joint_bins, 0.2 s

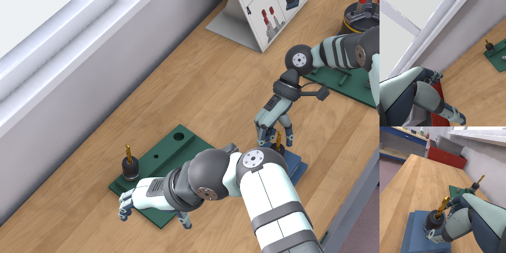R joints 133 44 -35 80 -66 -52 -40, 398 -411 98, -32 33 -89, 71 70 0, 35, tips 13 7 105, 13 72 106, 6 37 62, -8 34 55. L joints 152 -1 58 84 60 -28 -4, 509 -18 347, 0 0 -100, -100 0 0, 81, tips 13 10 103, 18 -89 104, 3 -89 105, -11 -90 102. Torso joints 729. Base. Camera 258 470 1229, 23 -59 -77, -94 -35 -1

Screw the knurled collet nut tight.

122 129 133 124 127 124 125 111 128 128 128 128 128 128 128 128 128 128 128 128 128 128 128 128 128 128 128 255 128 128 128 128 128 128 128 128 128 128 128 128 128 128 128 128
